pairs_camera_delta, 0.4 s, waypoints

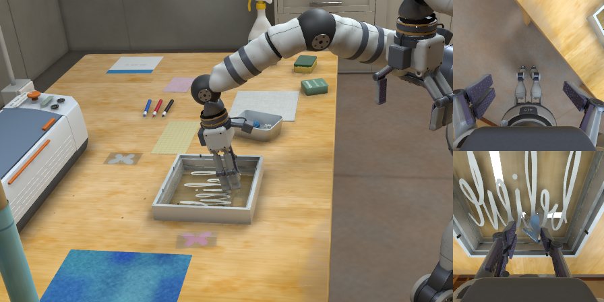R 14 62 1397, 26 86 44, 18 -49 85, 46. L 323 -65 1028, 7 87 49, -57 -36 74, 120. Camera 773, -8 -87 -48

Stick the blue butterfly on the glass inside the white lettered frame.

R: position x=+0 y=-2 z=-3 rotation rx=+0.1 ry=-0.2 rz=+0.4 | L: position x=+0 y=+0 z=+0
